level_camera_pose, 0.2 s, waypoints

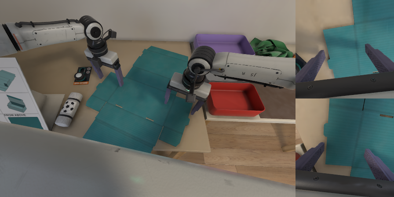R 139 510 281, -3 100 1, -91 -3 42, 110. L -182 509 430, 3 100 -1, 90 -3 -43, 110. Base. Head 12 58. Camera 543, 0 85 53, 100 0 0
R535628320497600501409497542110 L454627357503600499590497457110 B500500500 E500500

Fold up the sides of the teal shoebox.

R535630320 L454629357502600499590497457110
